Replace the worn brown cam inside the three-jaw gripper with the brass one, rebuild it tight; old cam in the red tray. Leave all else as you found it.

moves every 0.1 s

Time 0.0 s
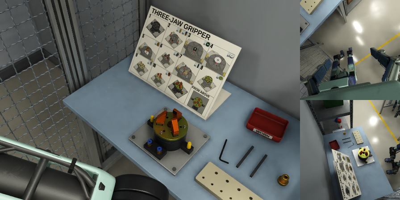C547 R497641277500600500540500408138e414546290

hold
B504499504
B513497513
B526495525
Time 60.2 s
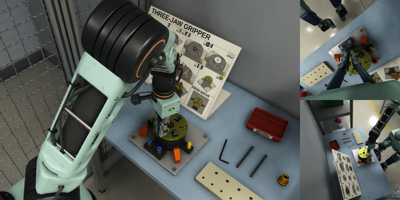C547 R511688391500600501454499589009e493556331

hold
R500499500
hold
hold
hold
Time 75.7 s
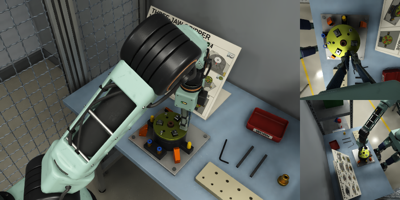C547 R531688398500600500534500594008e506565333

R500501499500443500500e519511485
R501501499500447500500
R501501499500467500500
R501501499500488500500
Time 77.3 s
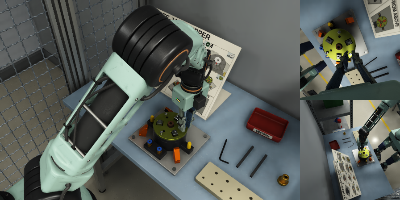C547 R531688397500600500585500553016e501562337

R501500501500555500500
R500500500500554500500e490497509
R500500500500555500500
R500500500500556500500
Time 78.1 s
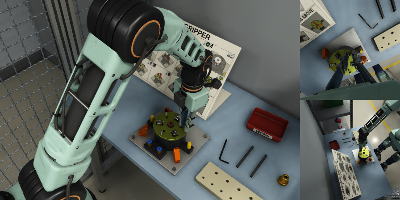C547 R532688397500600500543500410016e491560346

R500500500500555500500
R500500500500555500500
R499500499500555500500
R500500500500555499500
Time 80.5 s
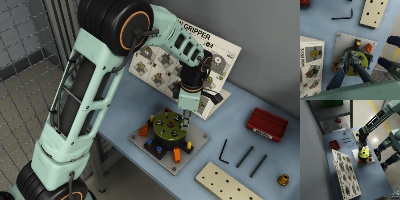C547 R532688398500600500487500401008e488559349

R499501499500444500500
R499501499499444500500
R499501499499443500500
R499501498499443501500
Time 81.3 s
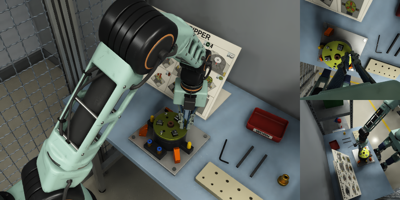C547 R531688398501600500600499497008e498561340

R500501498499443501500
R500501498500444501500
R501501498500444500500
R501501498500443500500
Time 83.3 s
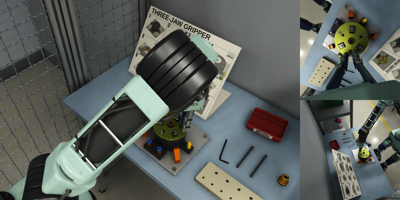C547 R531689397500600500496499600016e510567329

R500500500500556500500
R500500500499555500500
R500500500499555500500
R500500500500555499500
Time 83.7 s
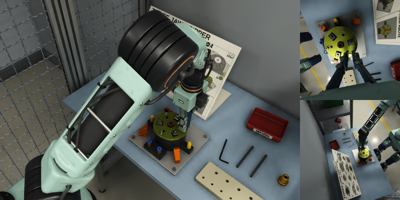C547 R531689398500600500572500569016e503563335

R500500500500555499500
R501500502500556500500
R501501501500555500500
R500500499500556500500e490497508
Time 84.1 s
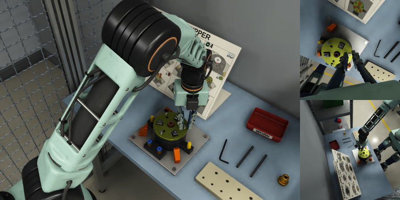C547 R531688398500600500600500493016e497561341

R500500499500555500500
R500500500500556500500
R499501501500555500500
R499500500500555500500
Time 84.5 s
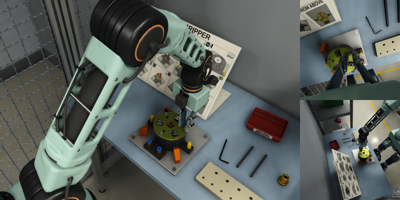C547 R531688397500600500562500421016e492560345

R500500500500555500500
R500501500500555500500
R501500500500556500500
R500500500500556500500
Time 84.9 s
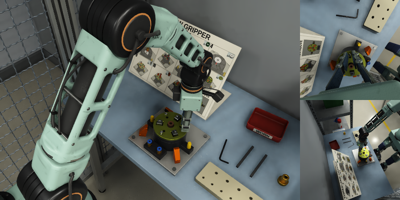C547 R531689397500600500482500402016e488559349

R500500500499555500500
R500500500499556500500
R500500500500555499500e492500508
R500500500500554499500
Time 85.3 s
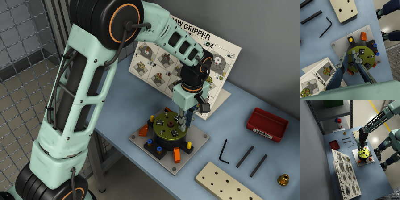C547 R531688397500600500415500447016e483559353

R500501500500555500500
R500501500500555500500
R500501500500552500500
R500501500500532500500
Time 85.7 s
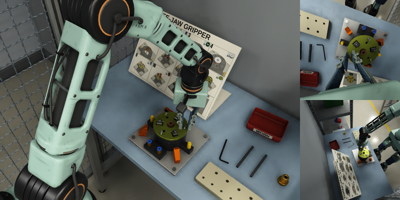C547 R531688397500600500403499525016e479560358

R500501500500511500500
hold
hold
R500501500500500500491
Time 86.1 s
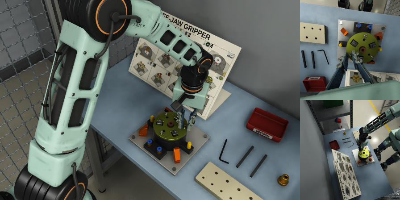C547 R531688397499600500406499535016e479560358

R500502500
hold
hold
R501501500499496499500
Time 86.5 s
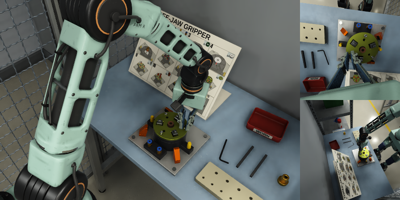C547 R531689397499600501406499535009e479560358

R501501500500476499497
R501501500500455500500
R501501500500446500500
R501501500500443500500
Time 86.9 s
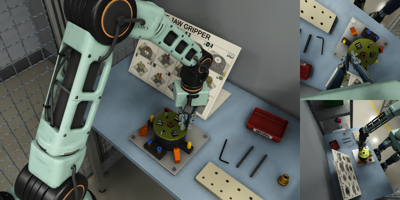C547 R531689397500600500402500482009e481560356

R500501500500443500500
R500501500500444500500
R500501500500444500500
R499501500500445500500
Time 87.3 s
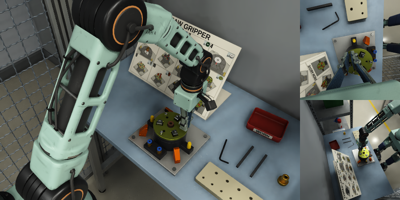C547 R532688397500600500448500414009e486559351

R499501500500444500500e514501488
R499501499499444501500
R499501499499444501500
R499501499500444501500
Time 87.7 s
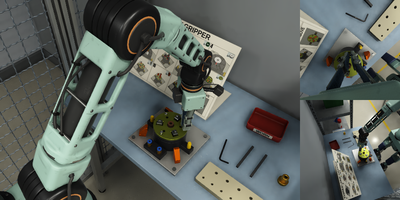C547 R532688398500600499529499404009e491560347

R499501499500444501500
R499501499500444500500
R499501499500444500500
R499501498499444500500
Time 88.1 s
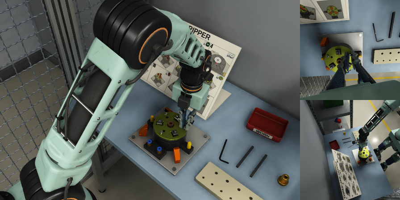C547 R531688398501600500591499458009e495560342

R499501498499444500500
R500501498499445501500
R500501498499444501500e517507486
R500501498500444500500
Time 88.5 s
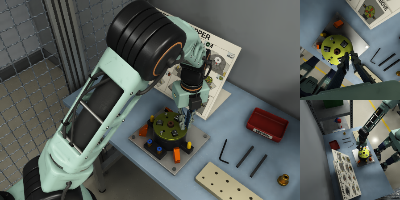C547 R531688398501600500592499539009e501562337

R500501498500445500500
R501500498499445500500
R501500499499444500500
R501500499500444500500
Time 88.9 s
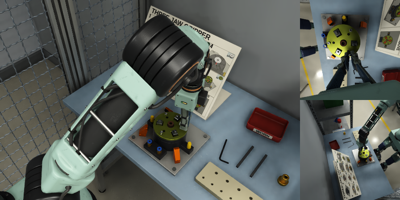C547 R531688398501600500533500594009e506565332

R501500499500444501500
R501500499500449500500
R501500499500468500500
hold
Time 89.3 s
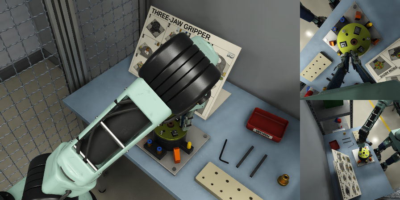C547 R531688398500600500465500593009e512569328

hold
R501500499500500500500
hold
hold
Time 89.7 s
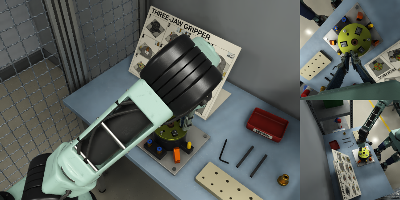C547 R531688397500600500463499593009e512569327

R501500500500501500507
hold
R501500500
R500500500
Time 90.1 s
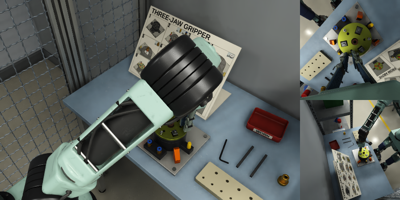C547 R531688397500600500463499593016e512569327

R500500500500504500500
R500500500500523500500e495496504
R499500500500544500500
R499500500500553500500
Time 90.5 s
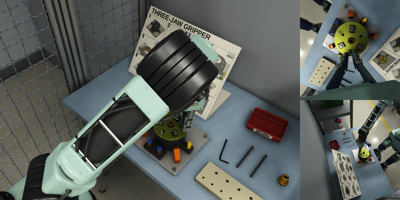C547 R531688397500600501496499600016e510567329

R500500500500555500500
R500500500499555500500
R500500500499555500500
R500500500500555500500
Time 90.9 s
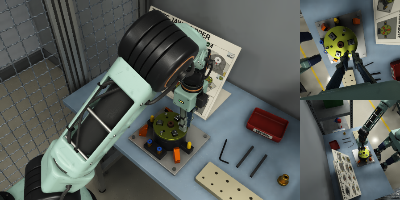C547 R531688397500600500572500570016e503563335

R499500500500555500500e488495509
R500500500500555500500
R500500500500555500500
R500500500500555500500
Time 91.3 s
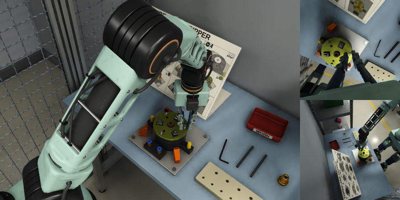C547 R531688397500600500600500493016e498561340

R500500500500555500500
R500500500499556500500
R500500500499554500500
R500500501500554500500
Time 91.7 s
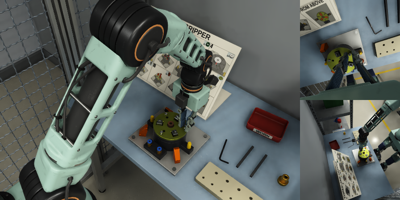C547 R531688397500600499563500422016e492560345

R500500500500556499500
R500500500500555500500
R500500500500555500500e493499508
R501500500500555500500
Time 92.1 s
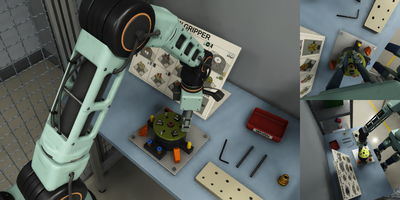C547 R531688397500600500484500401016e488559349

R500500500500555500500
R500500500500555500500
R500500500500555500500
R499500500500556500500
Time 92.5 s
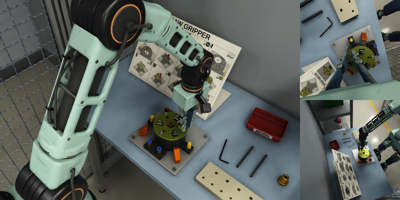C547 R532688397499600500416500445016e484559353

R499500500499556500500
R500500500499555500500
R500501500500551499500
R500501500500532499500
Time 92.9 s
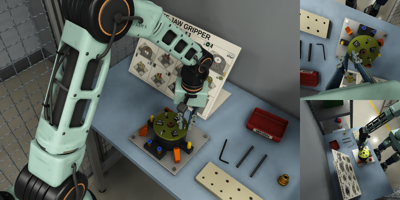C547 R531688397500600500403500523016e479560358

R500500500500512500500
hold
hold
R499500500500499500491
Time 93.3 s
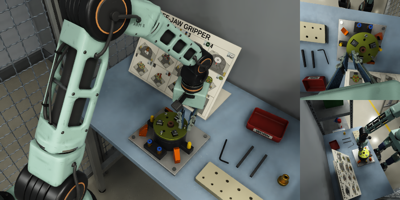C547 R531688397500600500406500534016e478560358

hold
hold
hold
R500500500500496500500
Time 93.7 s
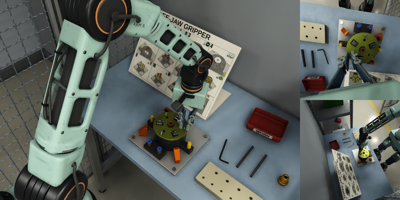C547 R531688397500600500406500533009e478560358

R500501500500477500500
R500501500500456500500e510499490
R500501500500446500500
R500501500500444500500
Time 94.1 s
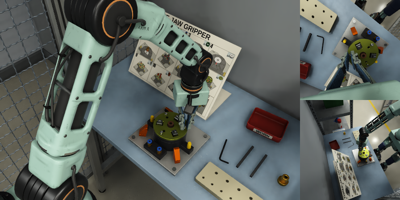C547 R531688397500600500402500479009e482560355

R500501500500445500500
R499501500500444500500
R499501500500444501500
R499500500500445501500
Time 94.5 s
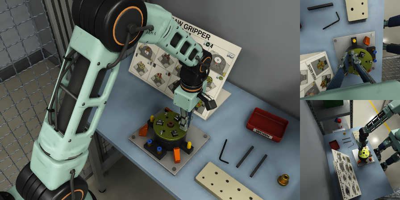C547 R532688397500600500450500414009e486559351

R499500500500445501500
R499500499500445500500e513501488
R499501499500444500500
R499501499500445501500
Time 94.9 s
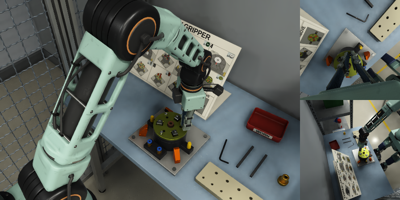C547 R532688398501600500531500405009e491559346

R499501499499445501500
R499500499499445500500
R499500499500444500500
R500500498500445501500
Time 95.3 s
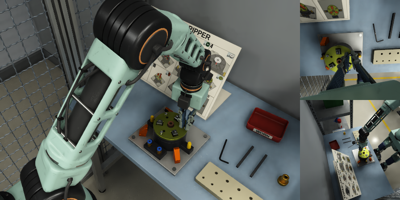C547 R531688398501600500591499459009e495560342

R500500498499445501500
R500500498499445500500
R500500498500445500500e515505487
R500500499500445500500
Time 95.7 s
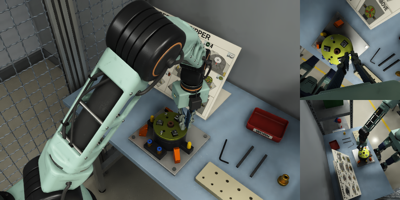C547 R531688398501600500592499540009e501562337

R500500499499444500500
R500500499499445500500
R501500499500445501500
R501501499500445501500
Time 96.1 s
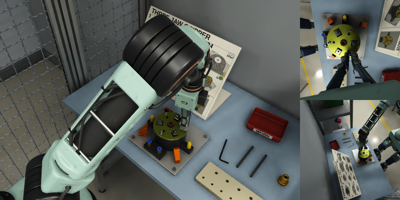C547 R531688398500600500533500595009e507565332

R500501499500444500500
R501500499500449500500e516511486
R501500499500468500500
hold
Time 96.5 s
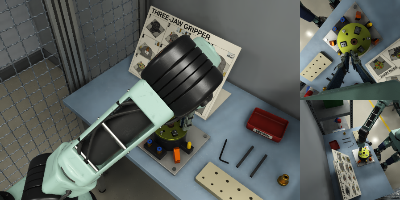C547 R531688397500600500464500593009e513569327

hold
hold
R500500499
R500499500
hold
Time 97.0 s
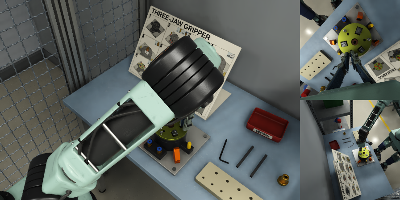C547 R531688397500600500463500593009e513569327

R500498500
R500499500500500500500
hold
R500500500
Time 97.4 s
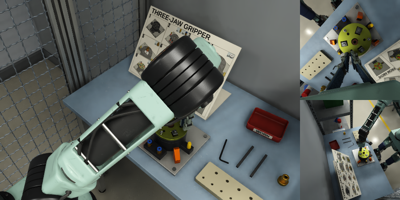C547 R531688397500600500463500593009e513569327

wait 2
R500501500
R500502500500500500509
R499502500
hold
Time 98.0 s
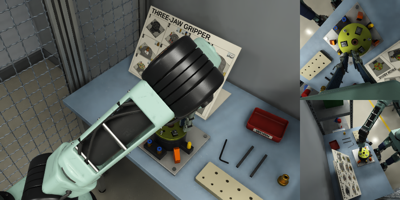C547 R531688397500600500463500593018e513569327

hold
R500499500
R500491500
R500483500500501500500
